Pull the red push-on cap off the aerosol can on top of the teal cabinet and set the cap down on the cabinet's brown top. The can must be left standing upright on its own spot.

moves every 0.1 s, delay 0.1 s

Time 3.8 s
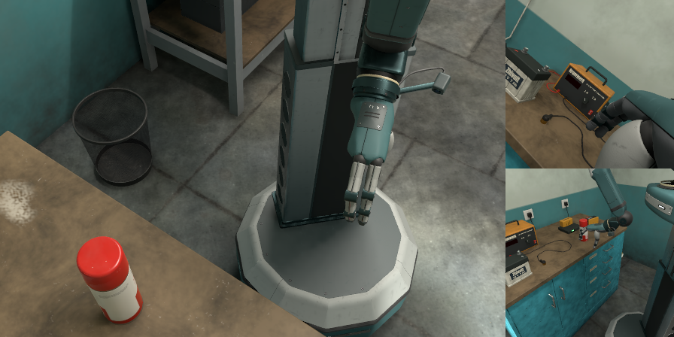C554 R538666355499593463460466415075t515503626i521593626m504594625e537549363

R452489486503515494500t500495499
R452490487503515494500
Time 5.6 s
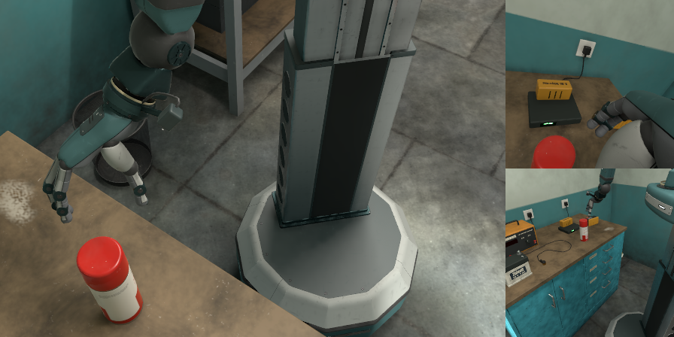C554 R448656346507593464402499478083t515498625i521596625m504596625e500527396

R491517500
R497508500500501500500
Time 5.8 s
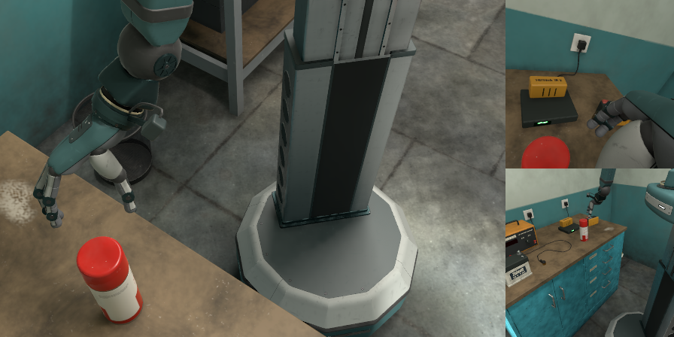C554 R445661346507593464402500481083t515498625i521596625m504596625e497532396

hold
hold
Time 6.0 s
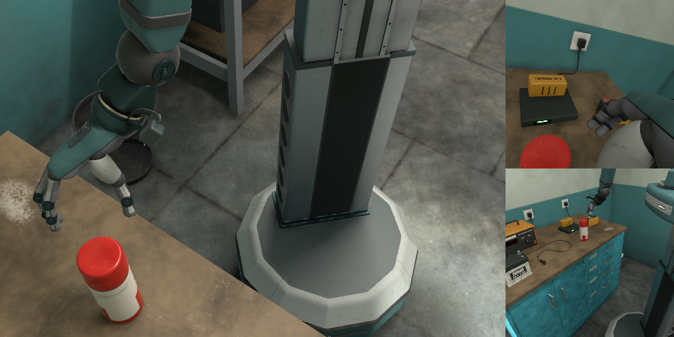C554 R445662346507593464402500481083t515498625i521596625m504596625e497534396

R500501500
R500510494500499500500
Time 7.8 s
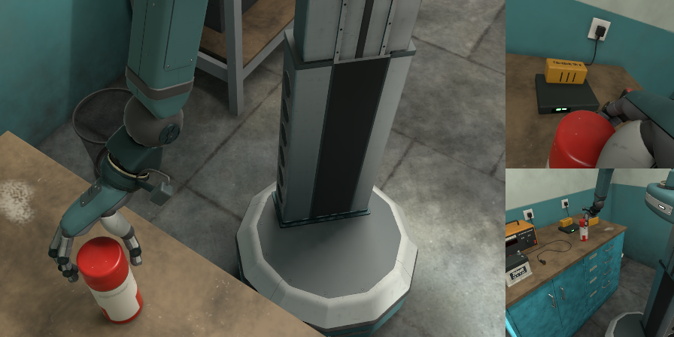C554 R446682337509593464403500476073t515502625i521590625m504591625e495553389

Rt500504500i500494500m500495500
Rt500504500i500494500m500495500
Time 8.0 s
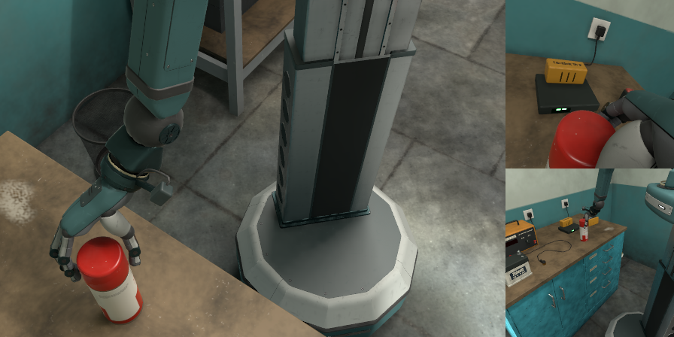C554 R446681337509593464403500476067t515504625i521586625m504588625e495553389

Rt500504500i500495500m500495500
Rt500499500i500500501m500495500
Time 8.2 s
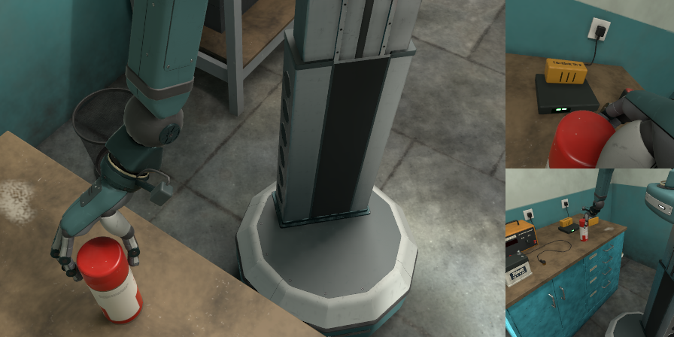C554 R446681337509593464403500476063t515506625i521583625m504585625e495553389

Rm500495500
Rm500495500
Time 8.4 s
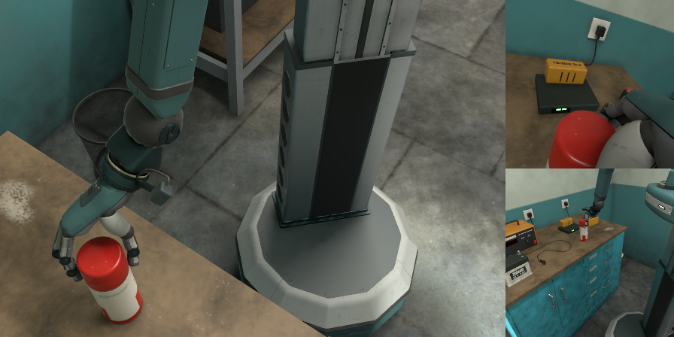C554 R446681337509593464403500476062t515505625i521584626m504580625e495553389

R500500500t500512500i500493499m500497499
Rt501525498i500485498m500494498
Rt502534495i499480497m500491498
Ri499480497m500490498
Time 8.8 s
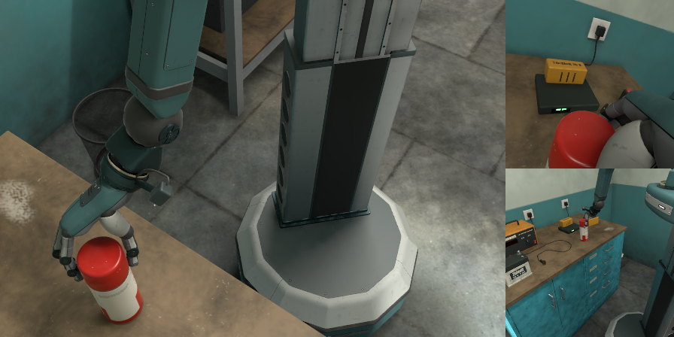C554 R446681337509593464403500476058t515508625i521582626m504580625e495553389

Rt502533494i499478496m500488497
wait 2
R500500501494505501500
R500501502489509500500
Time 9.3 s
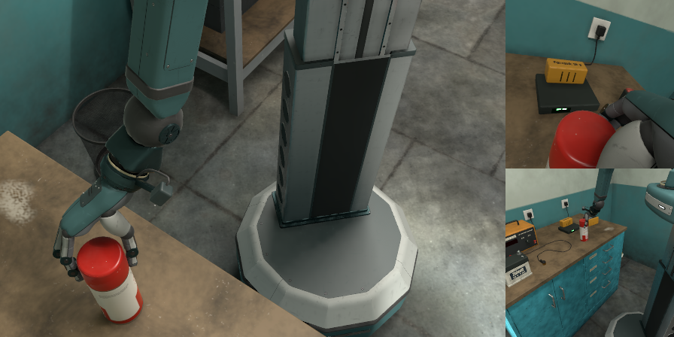C554 R446681337509593464403500476057t515508624i521582626m504579625e495553389

R501502503487510500500
R501502503487509501500
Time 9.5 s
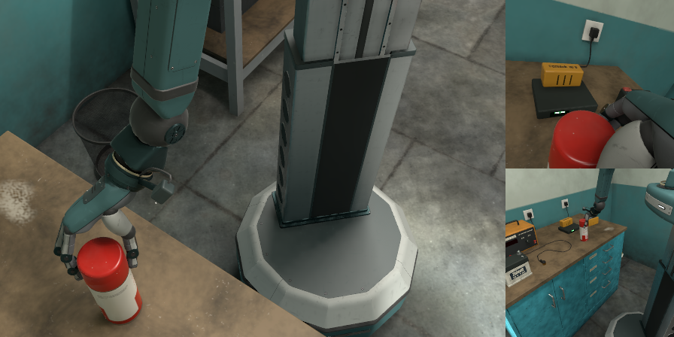C554 R446681337507590457402499482057t515508624i521581626m503579625e495554389

R501502503488508502500
R500502502489507502500
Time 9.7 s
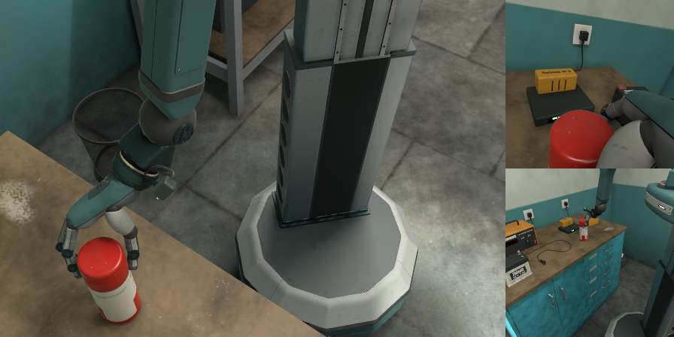C554 R446681337504586448401497489057t515508624i521581626m503579624e495556389

R500503501489506502500
R501504502491505502500
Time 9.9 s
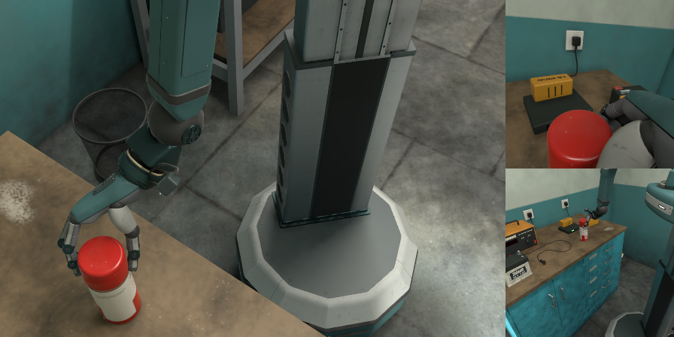C554 R446681337500581442400495494057t515508624i521581626m503579624e495558389

R501503501494503501500
hold
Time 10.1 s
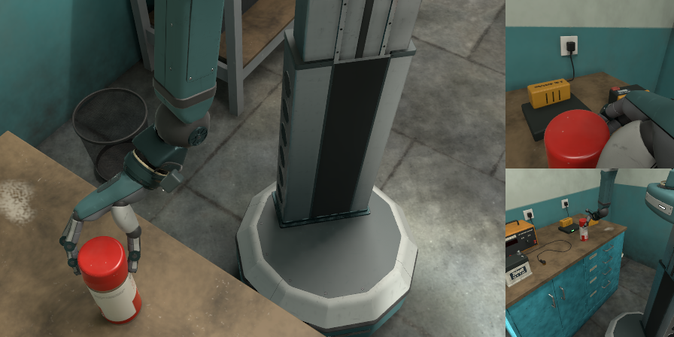C554 R446681337497577436400494498057t515508624i521581626m503579624e494560389

hold
hold
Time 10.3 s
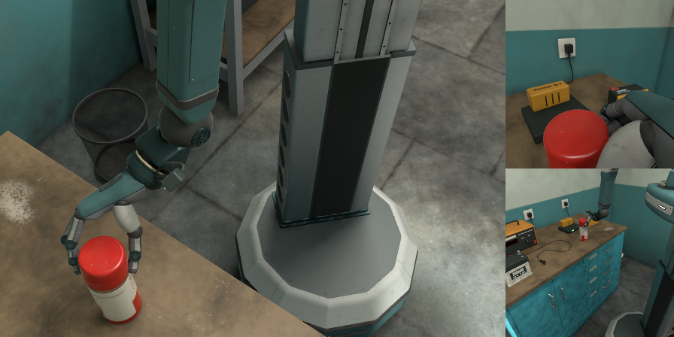C554 R446681337496576435400494499057t516508624i521581626m503579624e494560389

R499502500t500517499i499489499m501494500
R499501500t499500500i500499500m500499500
Rt500498500i500502500m500502500
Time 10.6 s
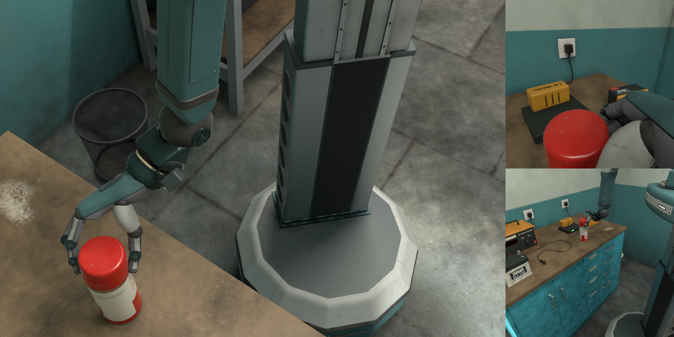C554 R446681337496576435400494499057t516508624i521581626m503579625e494560389

Rt500496500i500504500m500504500
Rt500492500i500510500m500512500
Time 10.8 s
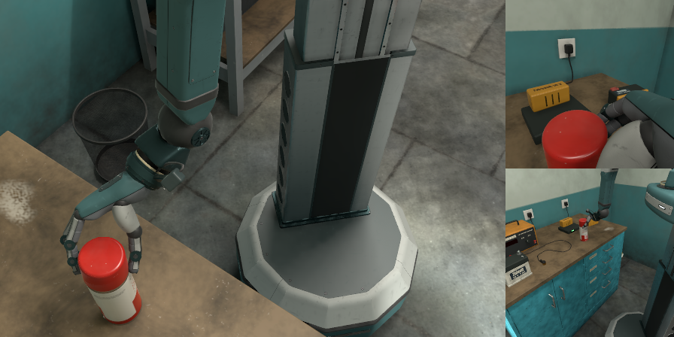C554 R446681337496576435400494499060t515506624i521583626m503580625e494560389

R500499500t500491500i500512500m501515500
R500495500501500499500t500496500i500507500
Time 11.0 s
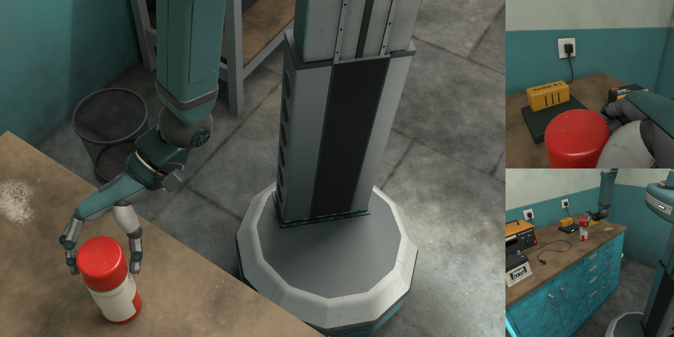C554 R446682337496576435400494499068t515502624i521587626m503585625e494561389

R501491500502500497500m501504500
R501489499502500496500t500502500
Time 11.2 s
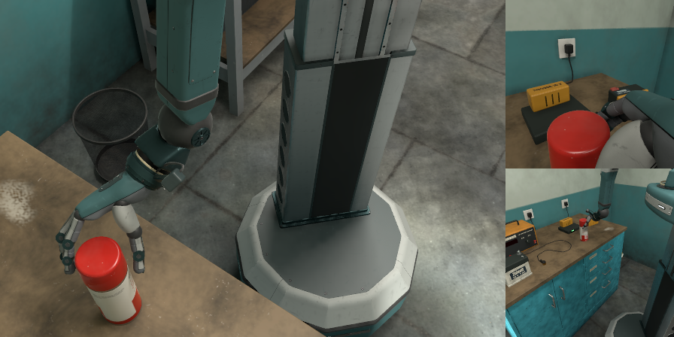C554 R446681337497576435400494499082t515497624i521594626m504595625e494560389

R501489498502501496500t500502500m500498501
R501493499
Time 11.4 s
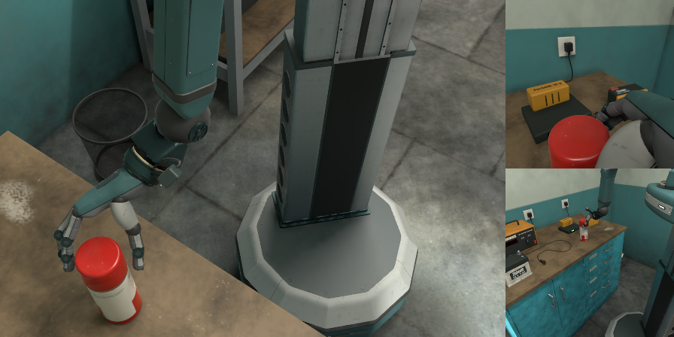C554 R446678337498577436400497499081t515498624i521594626m504595625e495556389

R500497500501500499500m500499500
R500500500
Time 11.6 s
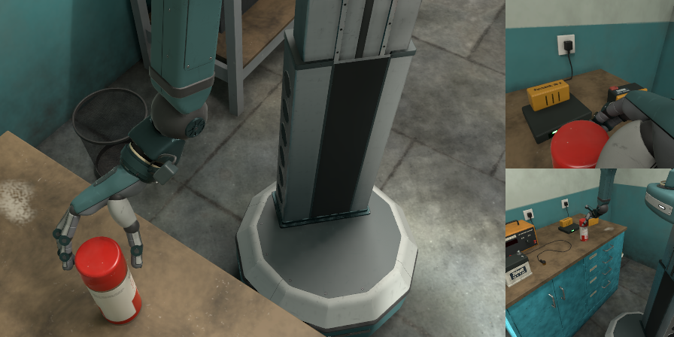C554 R447677337500578437400500500079t515500624i521594626m504594626e495554389

hold
Rt500505500i500497500m500495500
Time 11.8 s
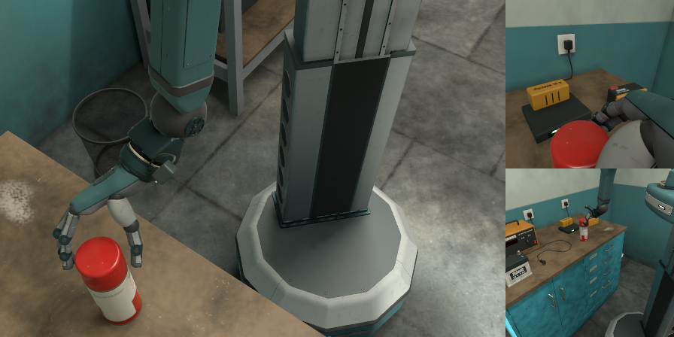C554 R447677337500578437400500499079t515500624i521594626m504594625e495554389

hold
Rt500505500i500497500m500495500
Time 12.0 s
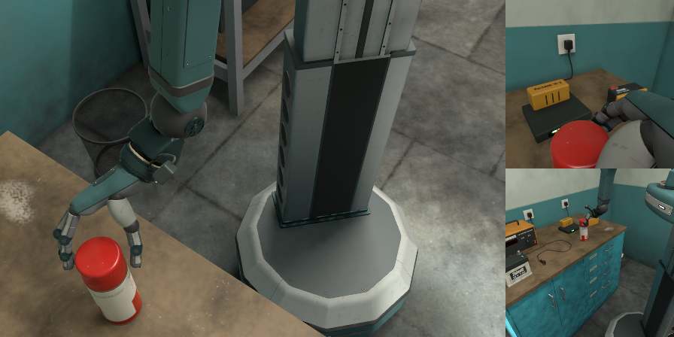C554 R447677337500578437400500499074t515502624i521592626m504591625e495554389

Rt500504500i500497500m500495500
Rt500504500i500497500m500495500
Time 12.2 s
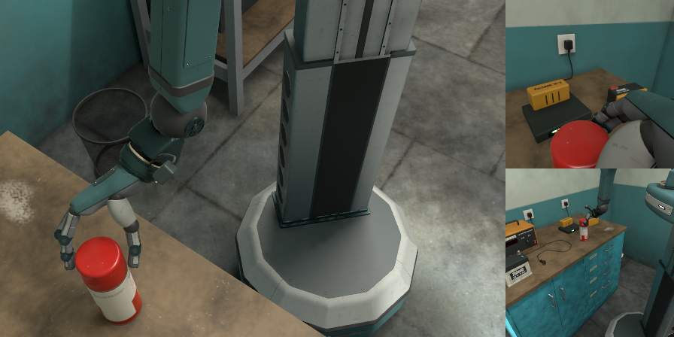C554 R447677337500578437400500499070t516505624i521591626m504588625e495554389

Rt500504500i500497500m500495500
Rt500504500i500497500m500495500
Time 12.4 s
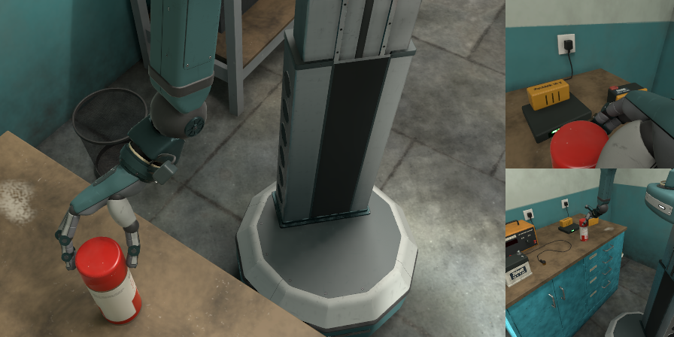C554 R447677337500578437400500499065t516507624i521589626m504585625e495554389

Rt500504500i500497500m500501500
Rt500499500i500497500m500501500
Ri500496500
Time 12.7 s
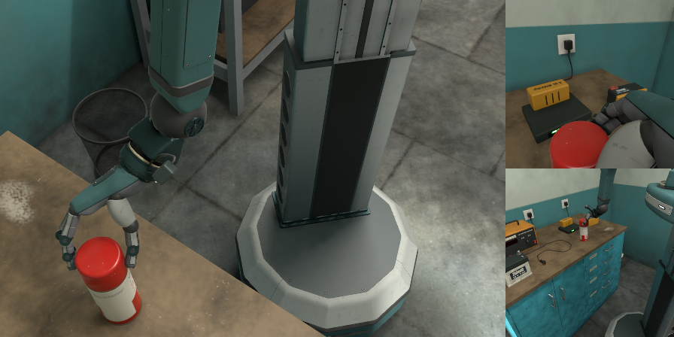C554 R447677337500578437400500499062t516509624i521587626m504585626e495554389

Rt500504500i500499500m500497500
Rt500512499i500495499m500495499
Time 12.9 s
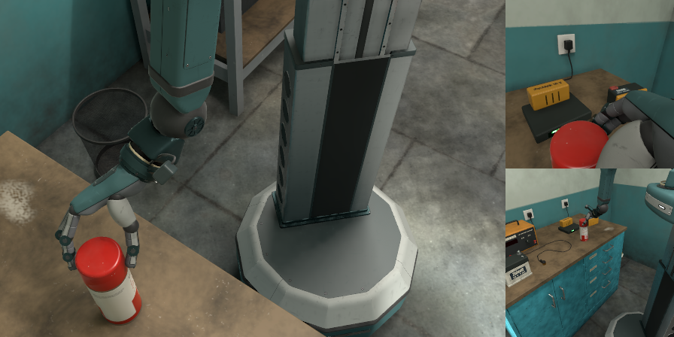C554 R447677337500578437400500499063t515508624i521586626m504586625e495554389

Rt501519498i500490499m500493499
R500499500t501519498i499489499
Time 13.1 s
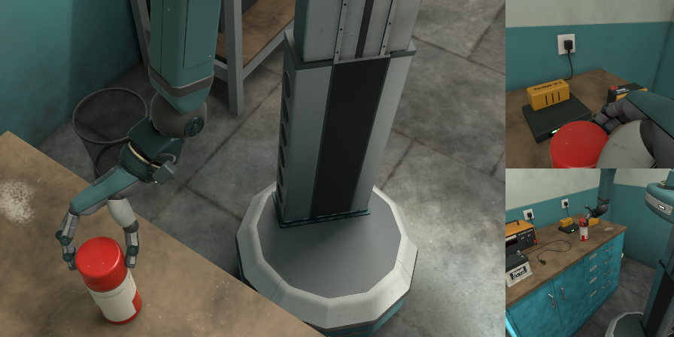C554 R447677337500578437400500499060t515509624i521586625m504584625e495554389

R500495500t501520498i499487500m500491499
R500489500
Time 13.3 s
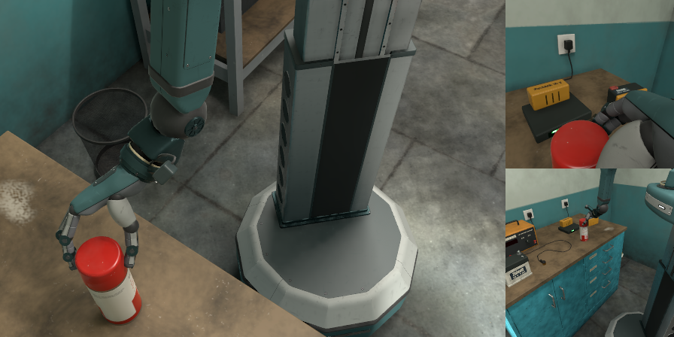C554 R447677337500578437400500499059t516511624i521585625m504584625e495554389

R500481499i500487499
R501476500
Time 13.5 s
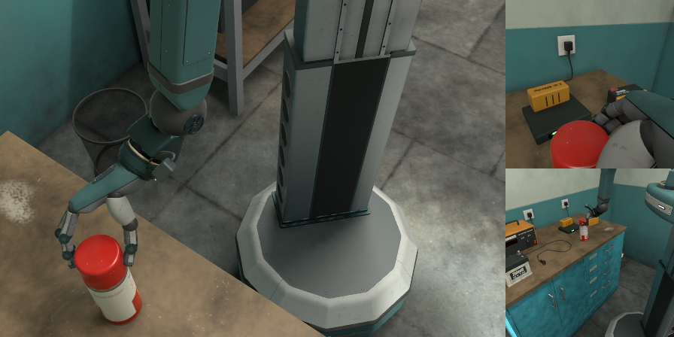C554 R446675337500578437400500499058t516510624i521585626m504583625e495552390

R500475500
R500478500
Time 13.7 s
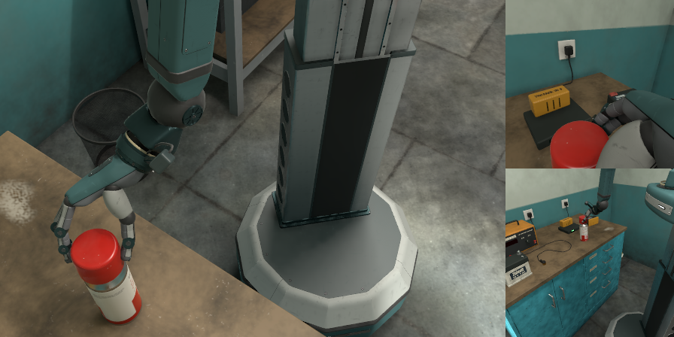C554 R447670337500578437400500499058t516510624i521584625m504583625e496547390

R500487499
hold
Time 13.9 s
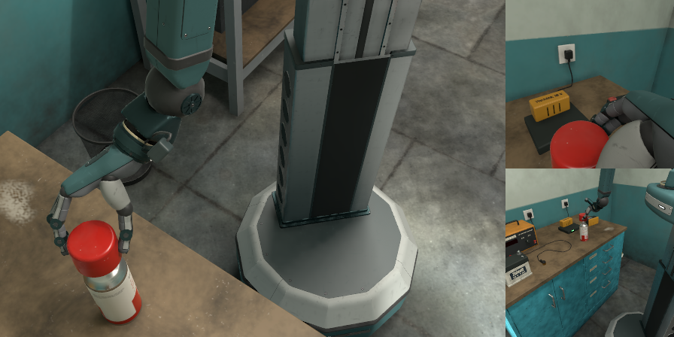C554 R447665337500578437400500499058t516510624i521584625m504583625e497543391

hold
hold
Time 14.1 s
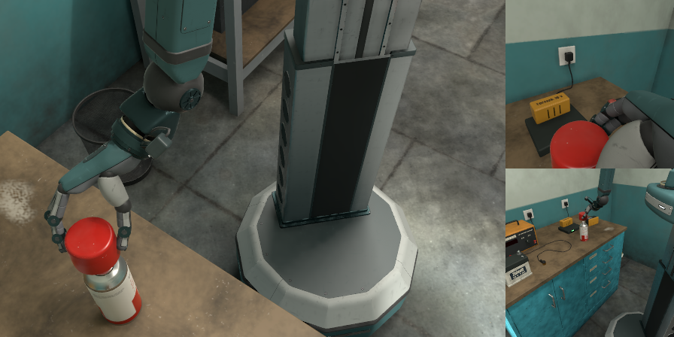C554 R446664337500578437400500499058t516510624i521584625m504583625e497542391

R513500498500498500500
R527501495500496500500
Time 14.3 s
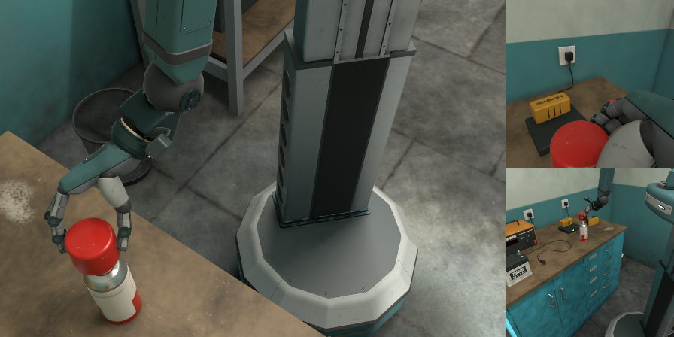C554 R447664337500578437400500499058t516510624i521584625m504583625e497542391

R541501492500494500500
R549502490500492500500
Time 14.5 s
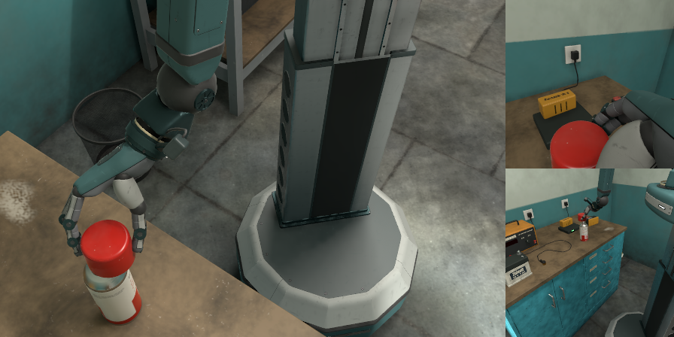C554 R454664336503578437400500496058t516510624i521584625m504583625e499541390

R553503489500491500500
R554506489500491500500
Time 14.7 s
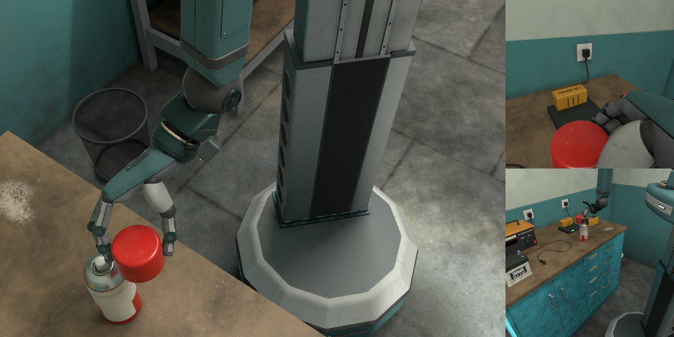C554 R465664334506578438401500490058t516510624i521584625m504583625e502540387

R551517489500491499500
R546529490500492499500
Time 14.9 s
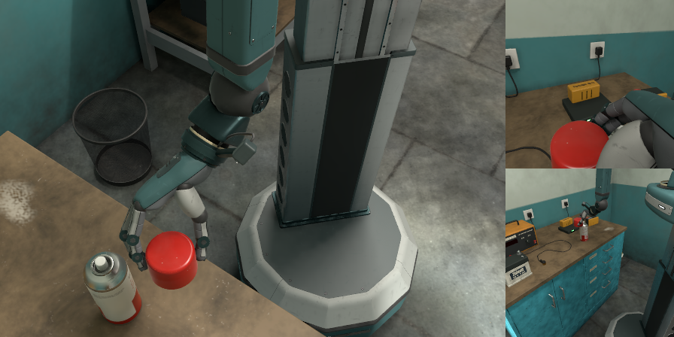C554 R476666332510578438401500483058t516510624i521584625m504583625e506540383

R532542492499494500500
R519550495499496500500
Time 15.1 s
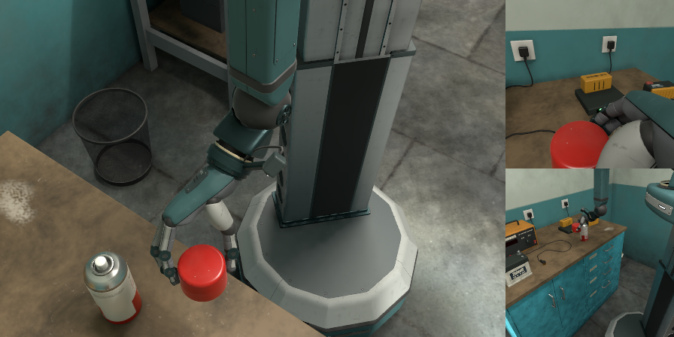C554 R484673330514578439403500478058t516510624i521584625m504583625e509545379

R509553498t500520498
R503550500
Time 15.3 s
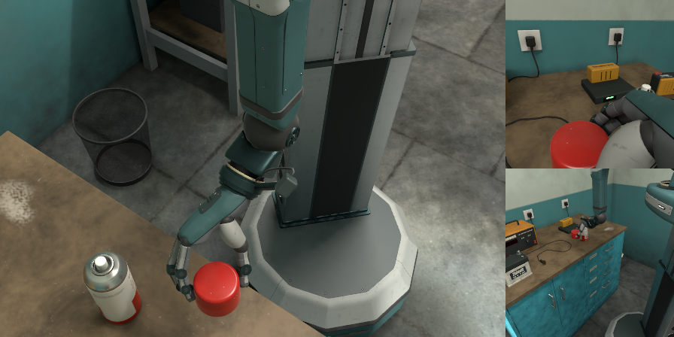C554 R487684329515578439403500476058t516510624i521584625m504583625e509555376

R500545501
R499539501
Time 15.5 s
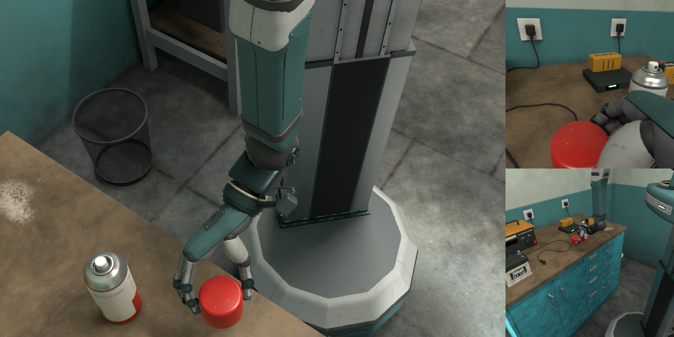C554 R488695329515578439403500475058t515510624i521584625m504583625e510566375

R499531501
R499525501
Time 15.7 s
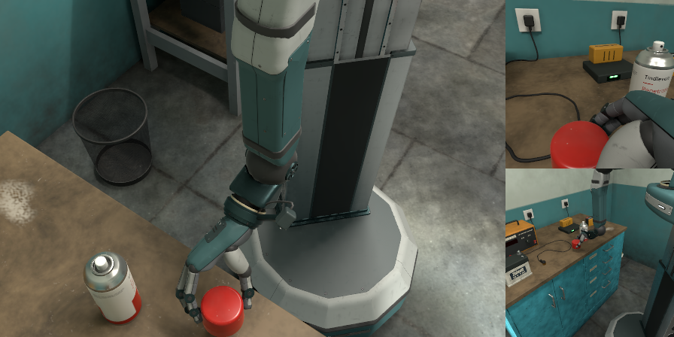C554 R488703329515578439403500475058t515510624i521584625m504583625e510574375

R499518501
R499512501
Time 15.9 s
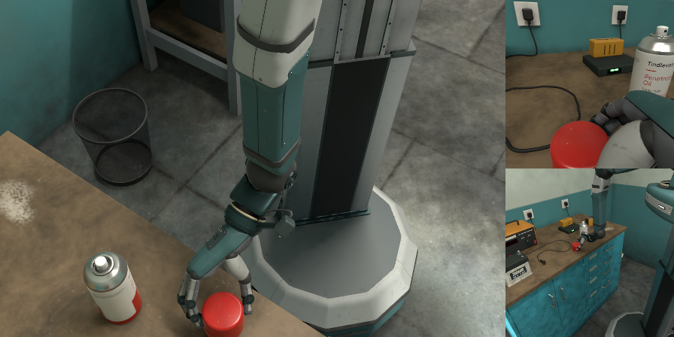C554 R488708329515578439403500475058t515510624i521584625m504583625e510580376

R499506501
hold
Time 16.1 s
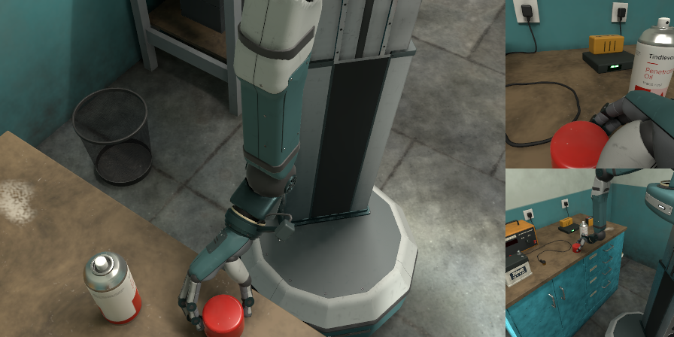C554 R488710329515578439403500476058t515510624i521584625m504583625e511583376

hold
Rt500510500i500494500m500496500
Rt499500500i500499500m500499500
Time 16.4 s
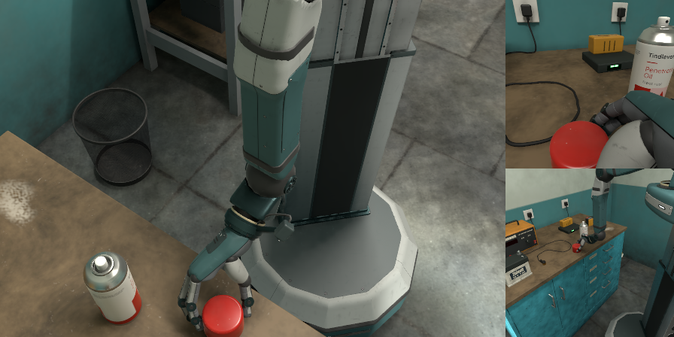C554 R488710329515578439403500476061t515508625i521585625m504583626e511583376

Rt500498500i500502500m500502500
Rt500496500i500504500m500504500
Rt500491500i500511500m500511500
Rt500486500i500513500m500514500
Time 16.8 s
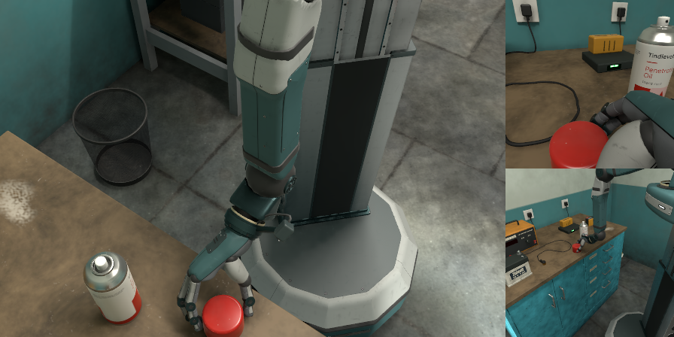C554 R488710329515578439403500476066t515506625i521587625m504586626e511583376

Rt500490500i500509500
hold
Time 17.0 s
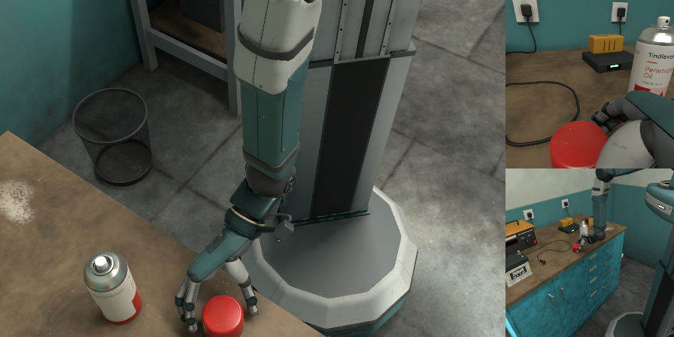C554 R488710329515578439403500476085t515496625i522597626m504596626e511583376

R500494502500500500500
R499485504t500501500
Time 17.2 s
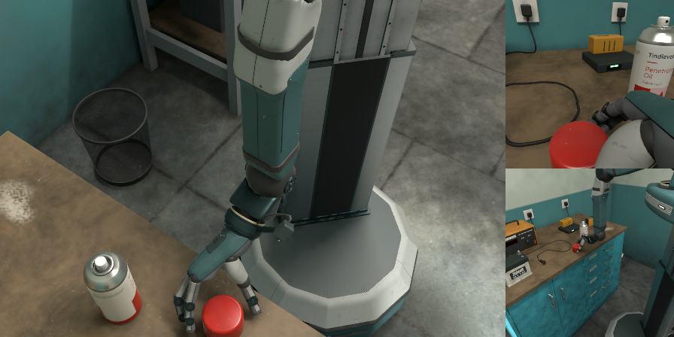C554 R488710329515578439403500476089t515494625i522599625m504599625e511583376

R498472508500501500500
R497461513500502500500
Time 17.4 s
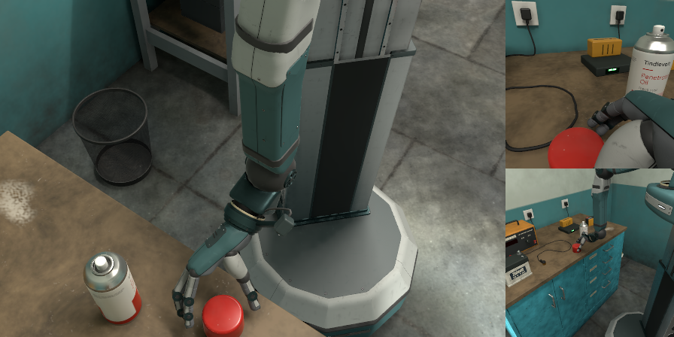C554 R487706331515578439403500476089t515495625i522599626m504599625e510580376

R497454516500503500500
R497453516500503499500
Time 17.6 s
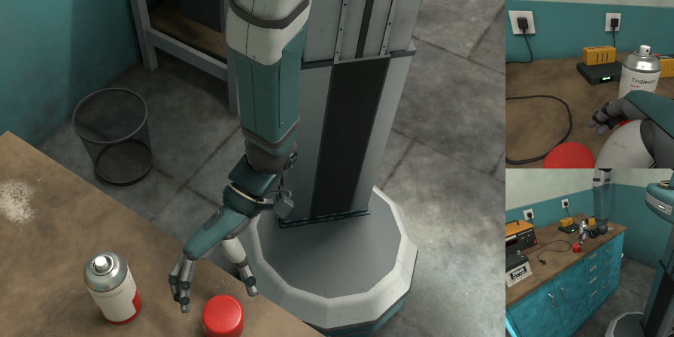C554 R486697334513578438402499478088t515495625i522599626m504599625e508572376

R497457515500503500500
R498465512500502500500
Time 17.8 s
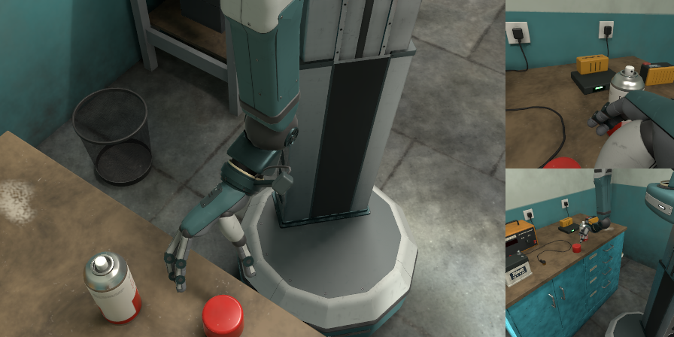C554 R485687337512578438402500480088t515495625i522599626m504599625e507562377

R499477508
R500489503
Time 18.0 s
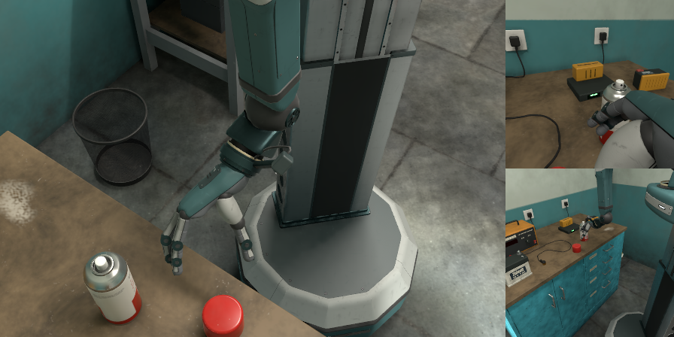C554 R485680340511578438402500482088t515495625i522599626m504599625e506555379

hold
hold
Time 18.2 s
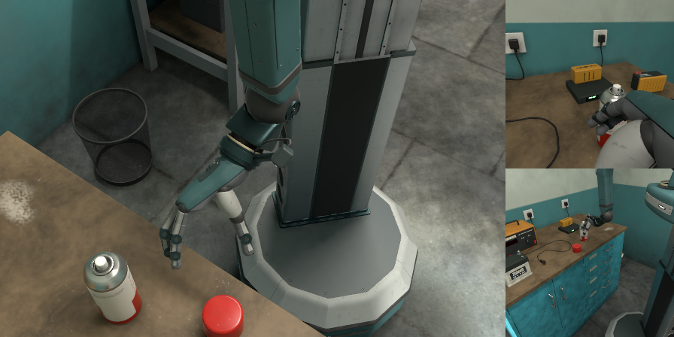C554 R485679340511578438402500482088t515495625i522599626m504599625e506552379

hold
hold
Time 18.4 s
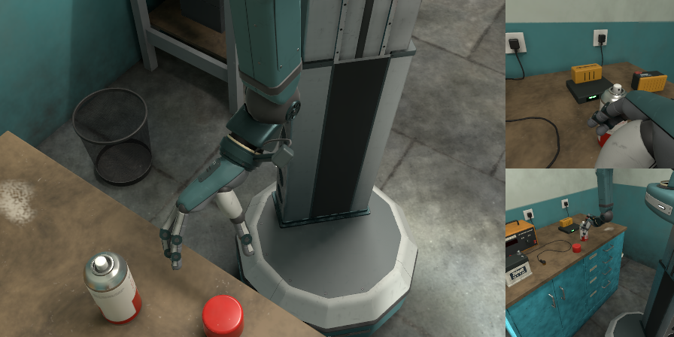C554 R485679340511578438402500482088t515495625i522599626m504599625e506552379

hold
hold
